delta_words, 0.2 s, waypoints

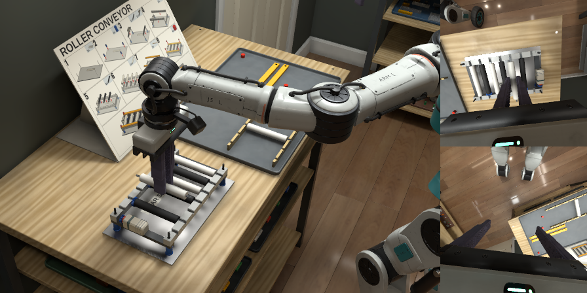R 446 629 1385, 0 100 0, -86 0 -51, 128. L -82 811 839, 0 100 0, -47 0 -88, 17. Base. Camera 1732, 3 64 76, 100 -4 0

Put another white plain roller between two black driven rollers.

L down 14 tipaway 0 close 17 B500500500
